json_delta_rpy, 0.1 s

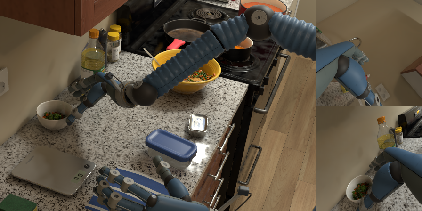R 1023 -129 96, 71 31 -63, 43 -90 4, 154, tips 26 -15 197, 37 164 199, 7 165 199, -22 166 194. L 630 253 241, 87 -47 15, -44 -87 -22, 154, tips 26 17 196, 37 -167 199, 7 -168 200, -22 -169 194. Camera 253 1221 1121, 27 -79 -55, -92 -37 9

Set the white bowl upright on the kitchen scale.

{"right": {"position": {"x": 10.6, "y": 4.3, "z": -6.7}, "rotation": {"roll": 0.2, "pitch": 0.0, "yaw": -0.1}}, "left": {"position": {"x": -0.4, "y": 0.0, "z": 0.2}}}
